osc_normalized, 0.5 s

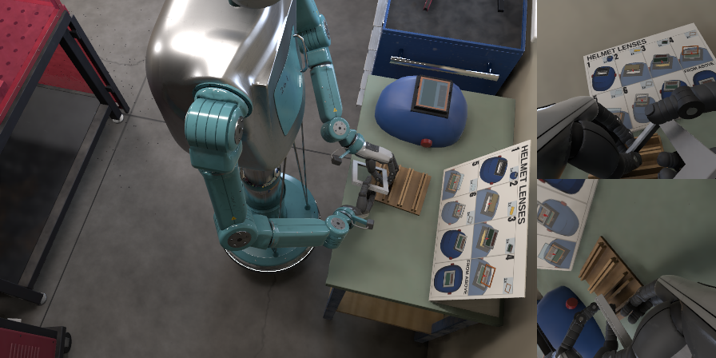R 367 -73 961, 19 98 7, 27 2 -96, 50, tips 15 14 125, 21 80 125, 4 79 125. L 411 -31 929, 41 -41 -81, -91 -21 -35, 1, tips 16 -39 123, 21 -55 125, 4 -55 125. Base. Camera 275 -651 2244, -15 38 -91, 97 24 -6

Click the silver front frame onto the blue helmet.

[0.001, -0.016, 0.011, 0.000, 0.000, 0.000, -0.06, 0.000, 0.000, 0.000, 0.000, 0.000, 0.000, 0.000, 0.000, 0.000, -0.001, -0.001, 0.010, 0.000, 0.000, 0.000, 1.00, 0.000, 0.000, 0.000, 0.000, 0.000, 0.000, 0.003, 0.006, -0.008, 0.000, 0.000, 0.000]
